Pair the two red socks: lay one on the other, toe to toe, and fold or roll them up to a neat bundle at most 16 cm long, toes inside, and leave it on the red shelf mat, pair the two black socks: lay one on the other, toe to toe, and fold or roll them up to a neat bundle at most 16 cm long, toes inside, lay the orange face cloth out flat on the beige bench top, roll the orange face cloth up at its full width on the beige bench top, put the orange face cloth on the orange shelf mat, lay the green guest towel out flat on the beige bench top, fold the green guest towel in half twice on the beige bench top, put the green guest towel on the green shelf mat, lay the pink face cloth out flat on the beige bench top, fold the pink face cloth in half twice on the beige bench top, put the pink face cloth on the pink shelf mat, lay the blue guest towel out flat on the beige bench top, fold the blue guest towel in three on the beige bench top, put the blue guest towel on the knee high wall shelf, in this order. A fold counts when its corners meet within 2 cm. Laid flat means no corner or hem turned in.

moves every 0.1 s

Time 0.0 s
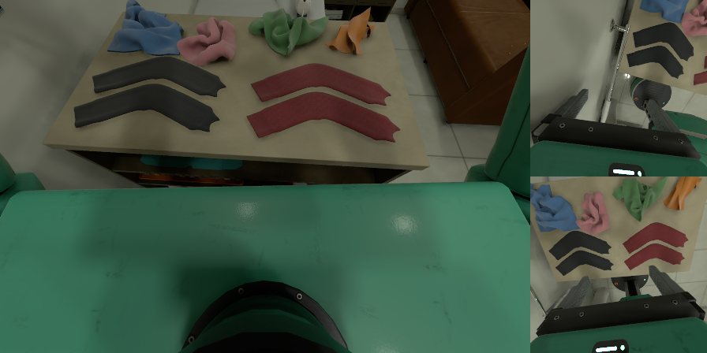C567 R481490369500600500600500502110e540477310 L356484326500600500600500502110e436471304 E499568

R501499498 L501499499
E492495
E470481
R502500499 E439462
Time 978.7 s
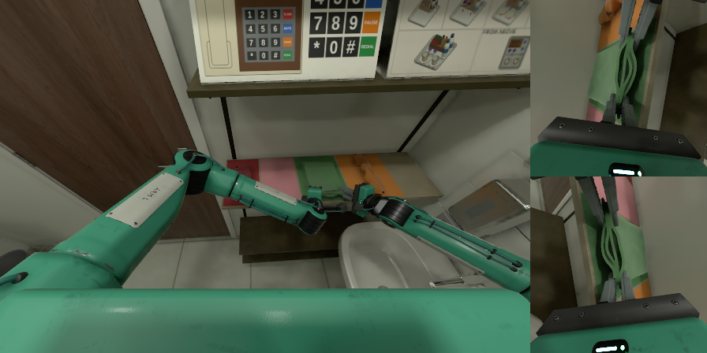C548 R574648360458549576497415553010e649595245 L550647358533549581503585447010e446587331 E500550

R499499499
hold
hold
R499499501 L498499501e501496501
R499499503 L498499504
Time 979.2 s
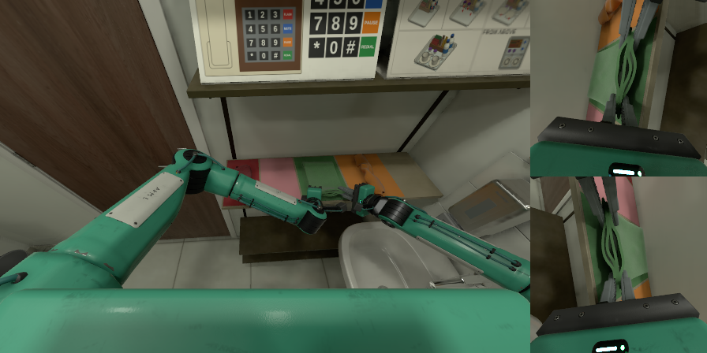C548 R574648360458549576497415553010e649595245 L549648359533549581503585447010e446587331 E500550

R499499505 L498499505
R499499505 L498500504
R499499504 L498500504
R499499504 L498499504
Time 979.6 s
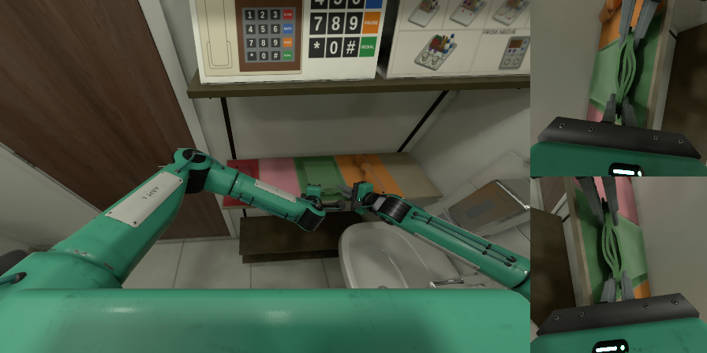C548 R574648363457549576497415553010e649596247 L549648361533549581503585447010e446586331 E500550

R499499504 L498499505
R499499504 L497499505
R499499503
L498499500
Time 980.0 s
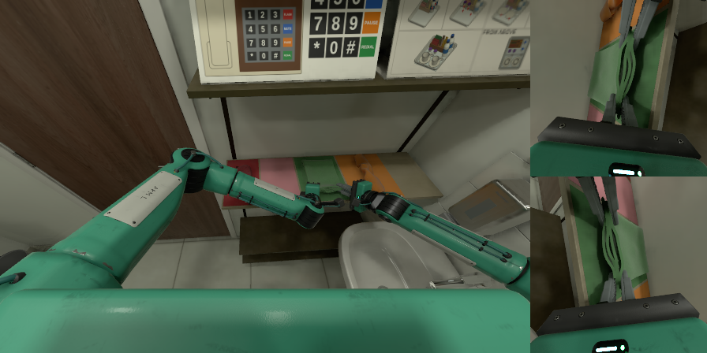C548 R574648365457549576497415553010e649596249 L549648363533549581503585447010e445586332 E500550

hold
hold
R500498499500500499515 L499498499500500500514
R500496500500500499511 L499497500500500500510
R499495501 L498495501
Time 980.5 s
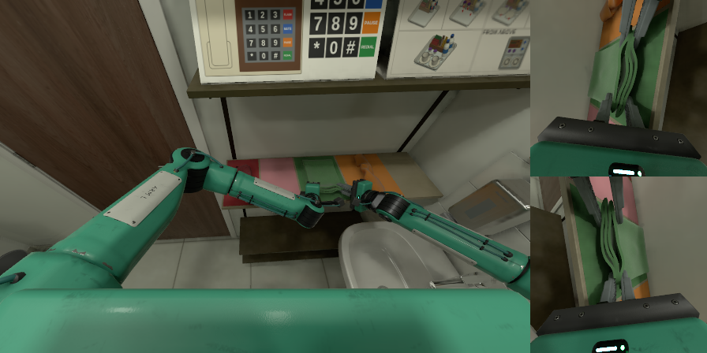C548 R574648365458550576496415553010e649595250 L549648363533549581503585447024e445586332 E500550

R498495501501500500521 L499495501500500500509
R498495500 L499495501
R499496500500500500522 L499496500501500500508
R499497496 L499497496
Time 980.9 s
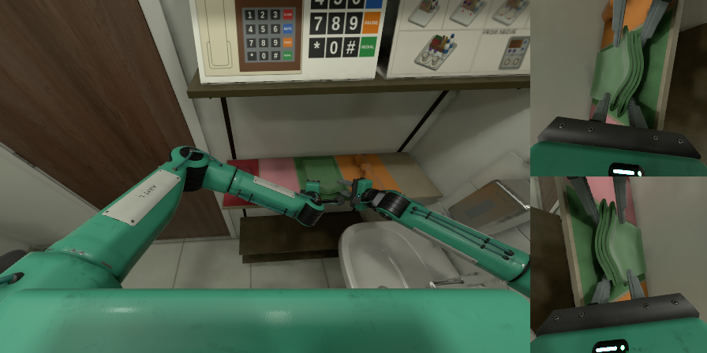C548 R574646365458549576496415553032e649595250 L549646364533549581503585447032e445585332 E500550

R499498492 L499497493
R499498490 L500497491
R500497491501501500503 L500498490
R500498490 L500499490
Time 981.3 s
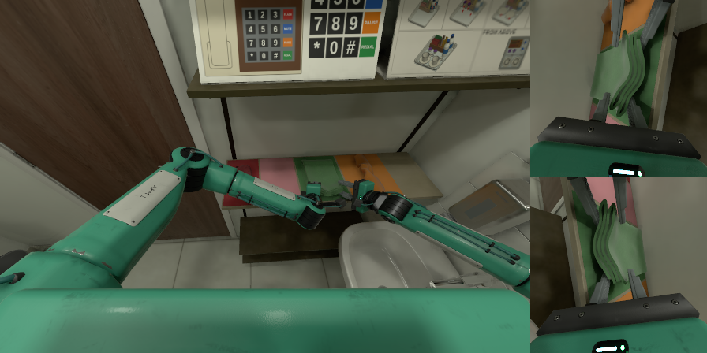C548 R574646362458549576497415553035e650594247 L549646361533549581503585448032e445586332 E500550

R499498490500500500500 L499499490500500500503e504499500
R500498489 L499498489
R500499488 L500498487
R499498487 L500498486
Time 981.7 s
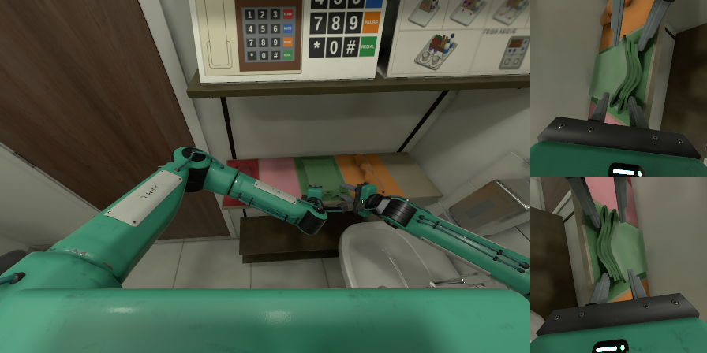C548 R574645358458549576497415553035e651593244 L549645356533549581503585447035e446586332 E500550

R499497486500500500504 L500498487500500500503
R499496487499500500500 L500496487499500500500
R499495488498500500500 L500495488498500499500
R500494489498500500500 L500494489498499499500
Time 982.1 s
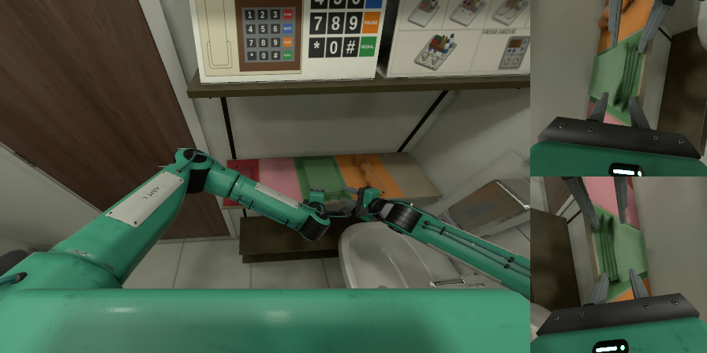C548 R574644354458550576497416554039e652590241 L550644352533550580503584447038e447586332 E500550

R499494489498500500500 L499494489498500500500
R499496493 L500496492
R499498497500500500505 L499498497499500500505
R499499499 L499499499
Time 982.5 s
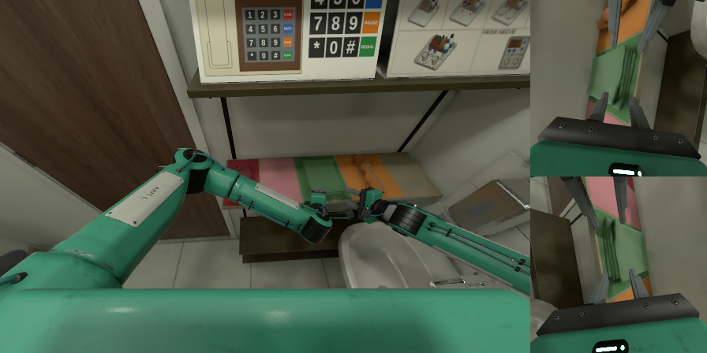C548 R575643351458552575497417556044e653587240 L550643349533552579503583444043e447586332 E500550

R499499499500500500497 L499499500500500500497
hold
hold
hold
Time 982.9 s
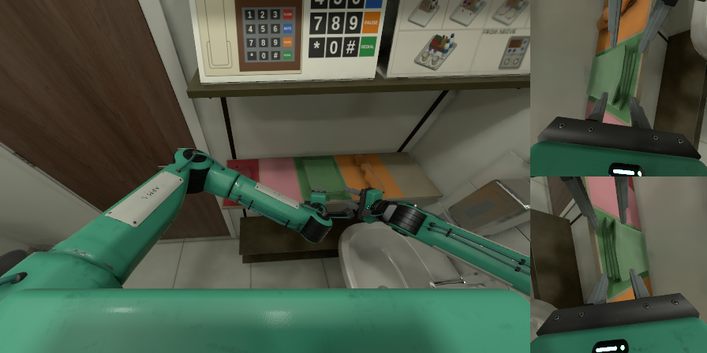C548 R575643350458552575497417556041e653587240 L550643349533552579503583444040e447586332 E500550

R503500501502504497497
R507501503504508494494
R508502503505510494500
R509502504506511494500
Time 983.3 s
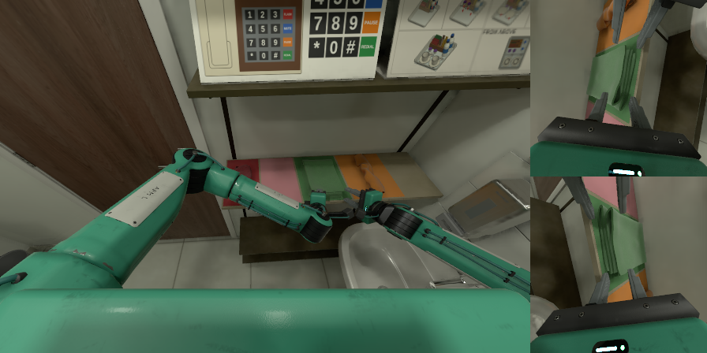C548 R577644352468550580497415552035e650595236 L550643349533552579503583444040e447586332 E500550

R509502505506511494500
R509502505505511494496
R505502508503509495500e481530495
R501503511502506497500
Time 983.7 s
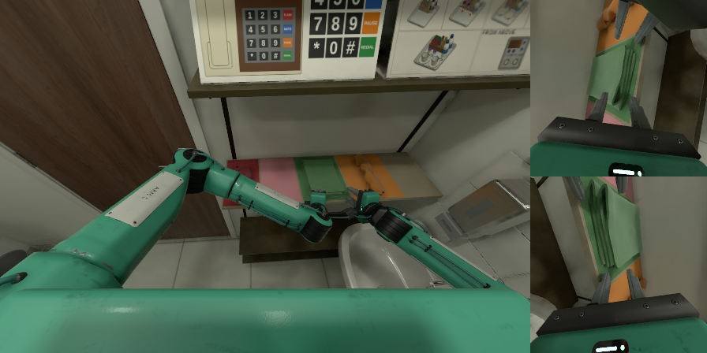C548 R581645356486547587497412547031e642609231 L550643349533552579503583444040e447587332 E500550

R500504513502504498500
R500504512501504498500
R499502511
R499500509501501499503
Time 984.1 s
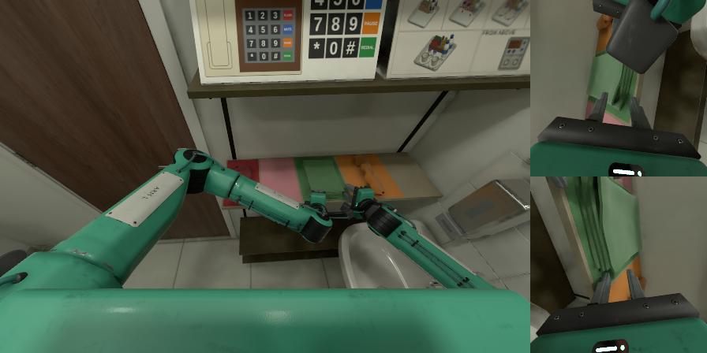C548 R581647361491546589497411546032e637616234 L550643349533552579503583444040e447586331 E500550

R499499508
R498499507500500500495
R498499504
hold
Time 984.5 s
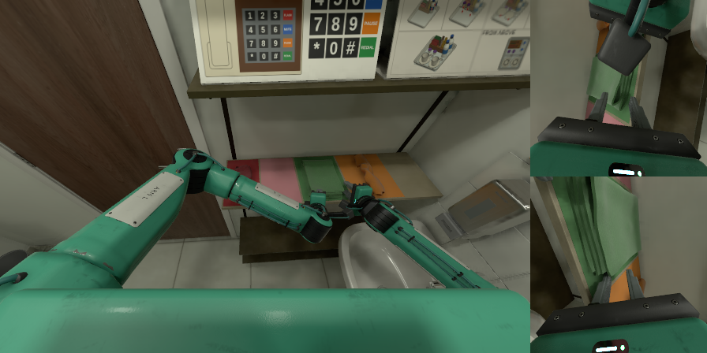C548 R581647364491545589497411545029e636617237 L550643349533552579503583444040e447586331 E500550

R499499499
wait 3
R499500498
hold
R497500498
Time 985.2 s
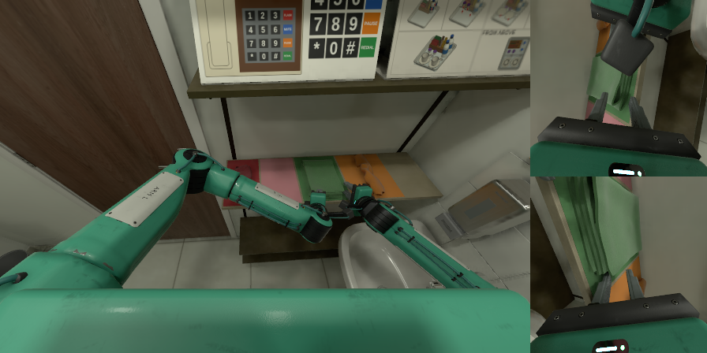C548 R581648364491545589497411545029e636617237 L550643349533552579503583444040e447586331 E500550

R496499498
R495499499
R495499499
R495499498
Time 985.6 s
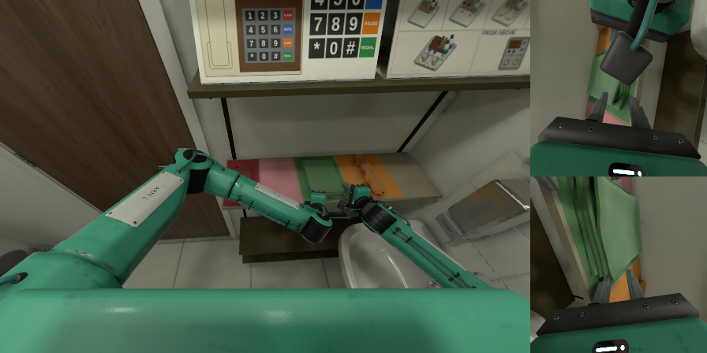C548 R580648364491545589497411545029e635619237 L550643349533552579503583444040e447586331 E500550

R495499498500500500495
R496499498
R498499498500500500491
R499500498
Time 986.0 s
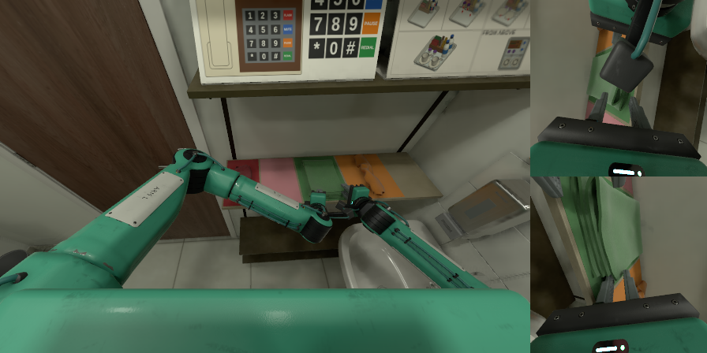C548 R579648363491546589497411546018e635619237 L550643349533552579503583444040e447586331 E500550

R499500498500500500492
hold
R499499498500500500497
R499499497
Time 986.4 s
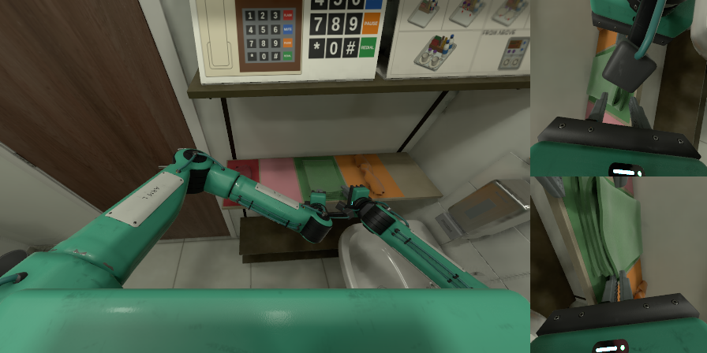C548 R579649363491546588498411546005e635619237 L550643349533552579503583444040e447586331 E500550

R499499497501500500503
hold
hold
R499499499500500499497
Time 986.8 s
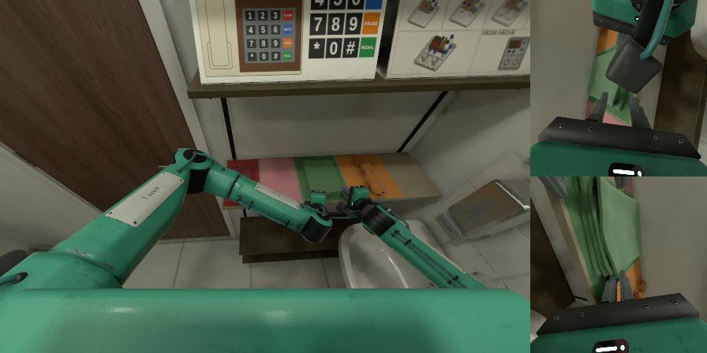C548 R579648362491545589498411545007e635619236 L550643349533552579503583444040e447586332 E500550

hold
R499499499500500500500
hold
hold
R499499498500500500490
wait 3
R499498498
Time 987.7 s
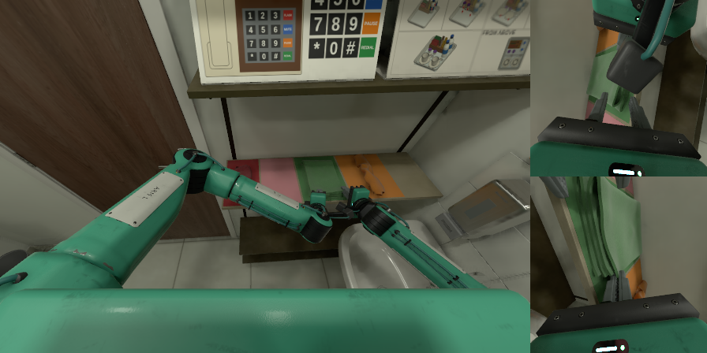C548 R579649362491545589497411545003e635619236 L550643349533552579503583444040e447586331 E500550

R499496497
R499496497
R498496497
R498497496
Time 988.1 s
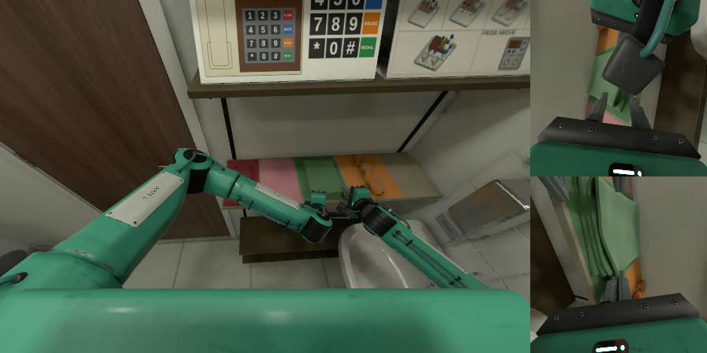C548 R578647361491545589497411545003e635619236 L550643349533552579503583444040e447586331 E500550

R497498496
R497498496
R497498496
R497499496
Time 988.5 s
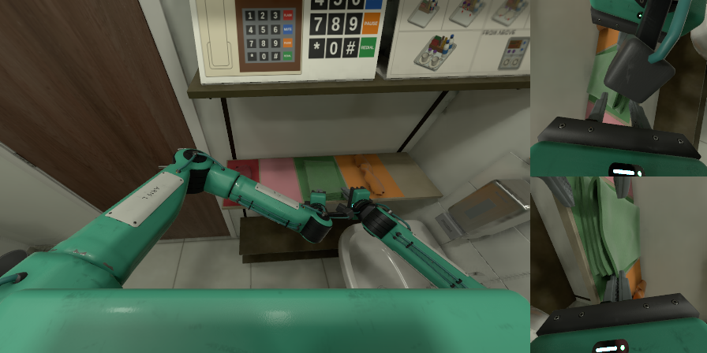C548 R578647360491545589497411545003e635619235 L550643349533552579503583444040e447586331 E500550

R497499496
R497499496
R497499496
R497499497
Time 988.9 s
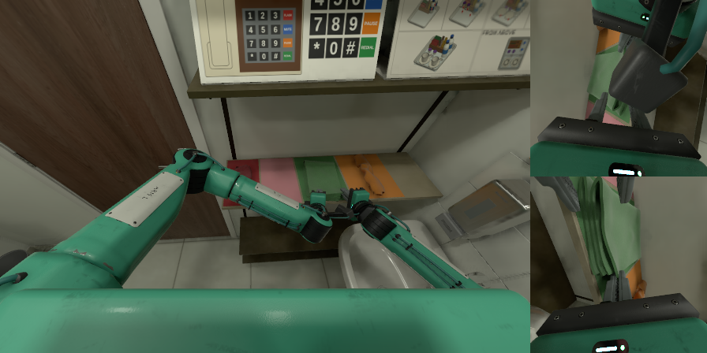C548 R577647359491545589497411545003e635619234 L550643349533552579503583444040e447586331 E500550

hold
hold
hold
R499496499 L501499499500500500490
R498493499 L504500498500500500480
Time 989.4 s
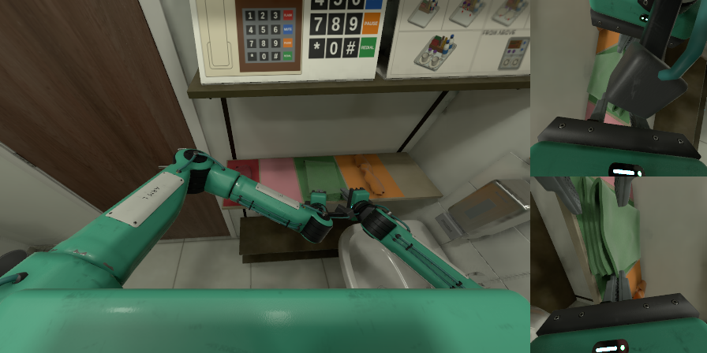C548 R577647359491545589497411545003e635619234 L550643349533552579503583444036e447587331 E500550

R498492499 L505501498
R498493499 L505501499500500500490e508499499
R499493499 L505500500
R499493499 L505500499501500500491
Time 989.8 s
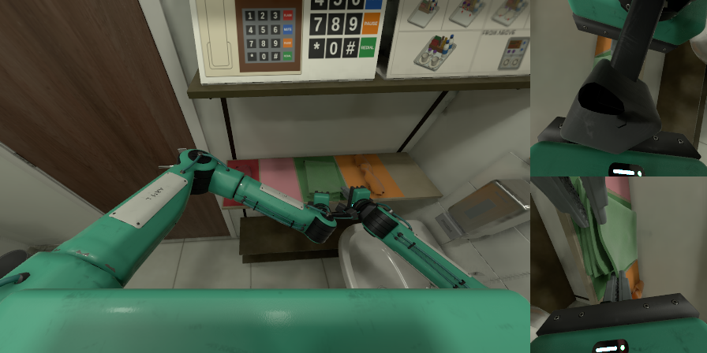C548 R576644359491545589497411545003e635618235 L553644349533552579503583444000e450587331 E500550

R498493500 L505500498
R498493500 L505501499500500499500
R498495499 L504502503
L503504507
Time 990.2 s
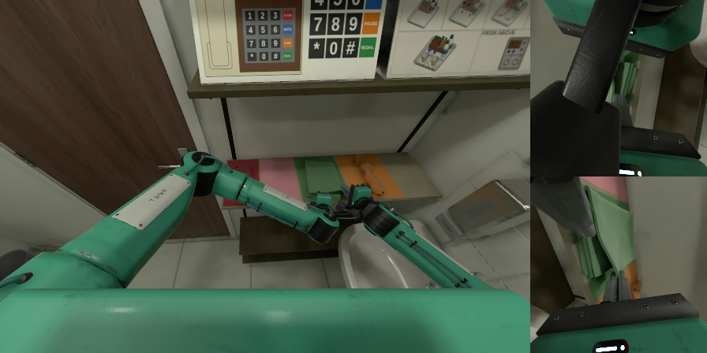C548 R576642359491545589497411545003e636618236 L555645349533552579504583444000e452588330 E500550

L503504509
R499499499 L504504507
L502504504
L500504500
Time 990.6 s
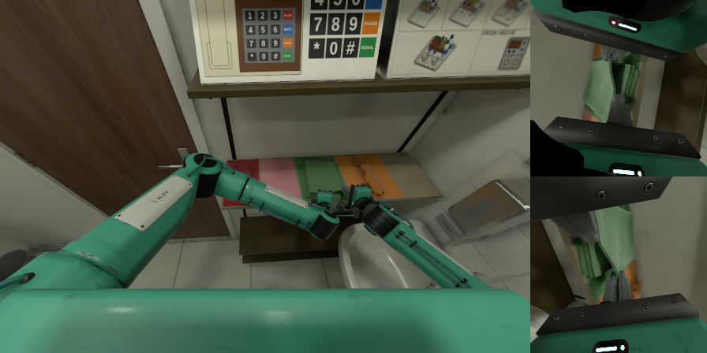C548 R576642359491545589497411545003e636618236 L557647353533552579504583444000e453589330 E500550

L499504499
L499504498
L499504499
L500503499
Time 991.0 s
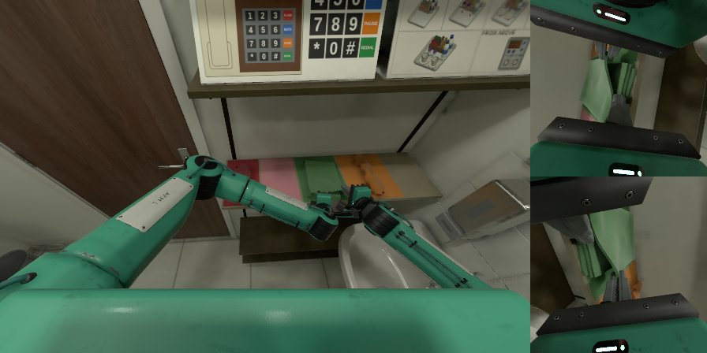C548 R576642359491545589497411545003e636618236 L557650353533552579504583444000e454590329 E500550

hold
L499500499
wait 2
R497495498 L499500499
R495492497
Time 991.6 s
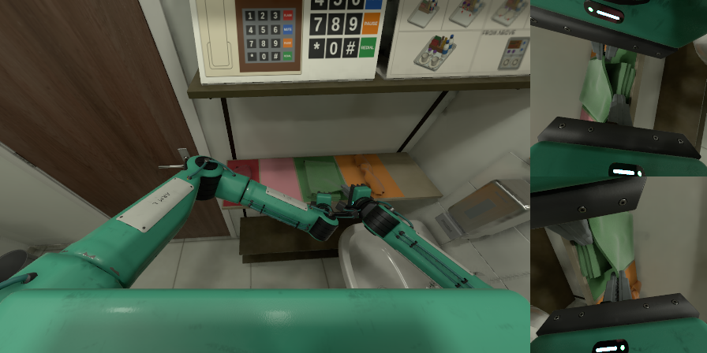C548 R575641359491545589497411545003e636618236 L557650353533551579504583445000e454590329 E500550

R495491497
R495491497
R495493497
R496495496
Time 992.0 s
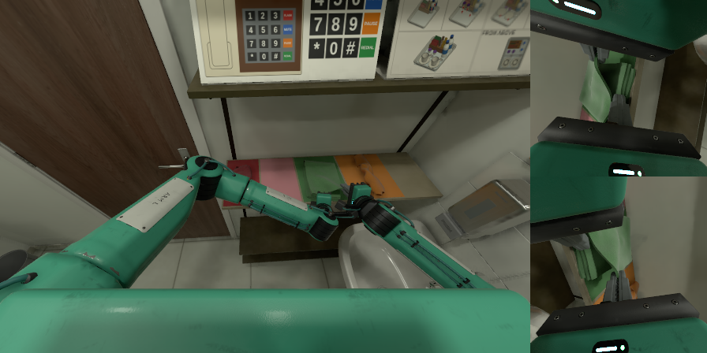C548 R574638358491545589497411545003e636617237 L557650353533551579504583445000e454590329 E500550

R496496496
R496495496
R495495496
R496496496
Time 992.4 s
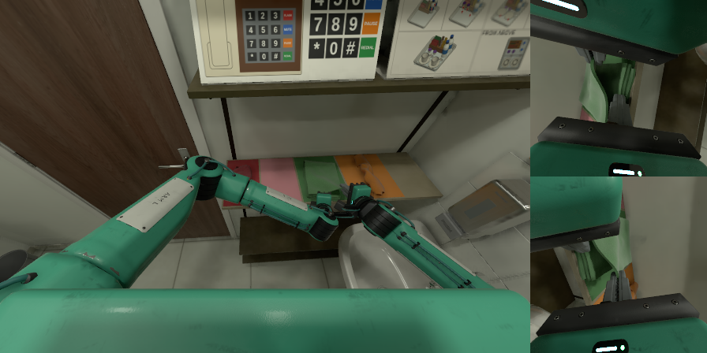C548 R572637357491545589497411545003e636618236 L557650353533551579504583445000e454590329 E500550

R497498497
hold
hold
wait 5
R499503498
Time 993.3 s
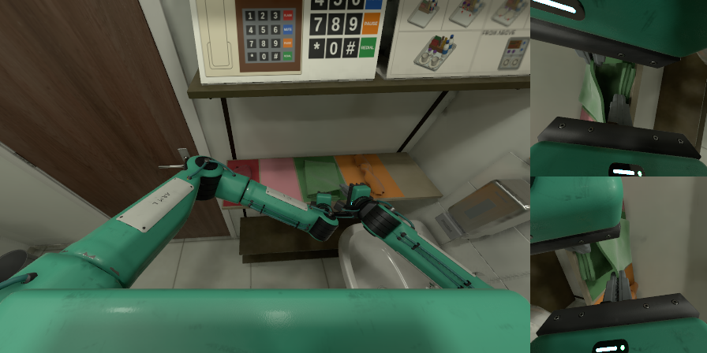C548 R572637356491545589497411545003e636618236 L557650353533551579504583445000e454590329 E500550

R499507497
R499509496
R500509496
R500508497
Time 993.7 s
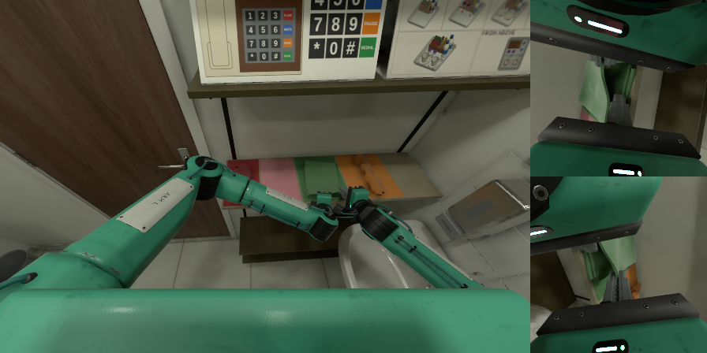C548 R572640356491545589497411545003e635619234 L557650353533551579504583445000e454590329 E500550

R500508498
R500507499
R500506499
L499497498
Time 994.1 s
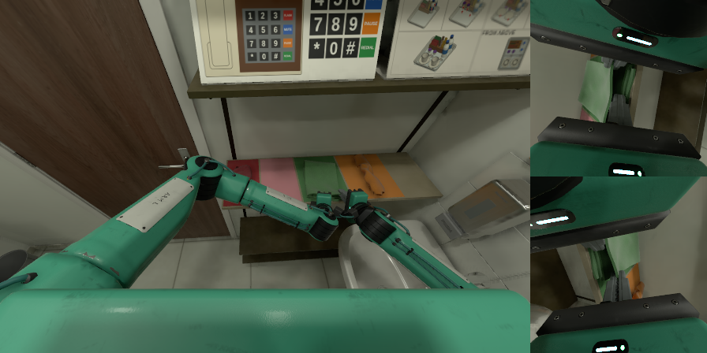C548 R572644355491545589497411545003e634620233 L557650353533551579504583445000e454590329 E500550

R499501498 L498494496
R499501499 L496494493e501495502
R499502499 L495495489
R499502499 L495495487
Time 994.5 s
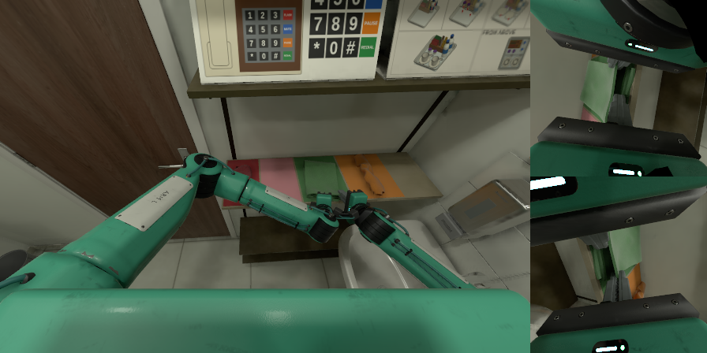C548 R573645355491545589497411545003e634620232 L556648350533551579504583444000e453589330 E500550

R499502499 L495496487
R499502499 L494496488
R500502499 L495497488
L496498493
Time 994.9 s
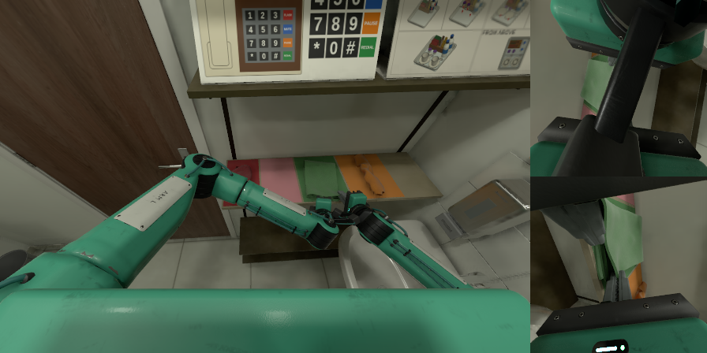C548 R573647355491545589497411545003e633621232 L555647345533552579504583444000e452589330 E500550

L498499497
hold
hold
hold
R499498499500500500515 L498497495500500500514
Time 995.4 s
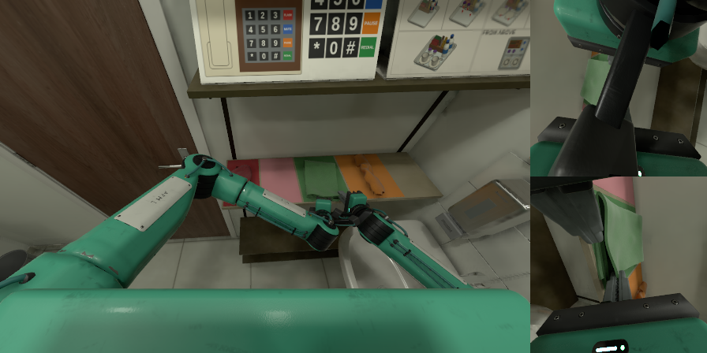C548 R573647355491545589497411545003e633621232 L554647345533552579504583444000e452590329 E500550

R499497500500500500511 L496495492
R498496501 L495494491
R498496501500500500506 L495494491500500500506
R499496500 L496494490
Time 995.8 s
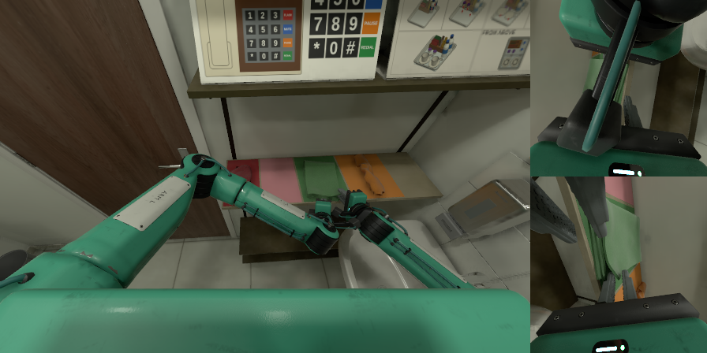C548 R573646356491545589498411545020e634620233 L553645342533552579503583444020e452589330 E500550

R500496500 L496494491
R501497498 L497496494
R502498495500500500503
R503498494
